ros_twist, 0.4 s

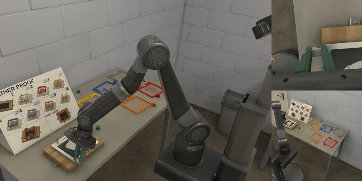R 416 375 57, 0 31 -95, 100 -1 0, 19. Base. Camera -179 876 863, 47 -72 -51, -82 -57 6

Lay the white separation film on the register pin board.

twist: {linear: {x: -0.001, y: 0.001, z: -0.009}, angular: {x: 0.00, y: 0.00, z: 0.00}}
gripper: {position: 0.034}
cmd_vel: {linear: {x: 0.000, y: 0.000}, angular: {z: 0.000}}
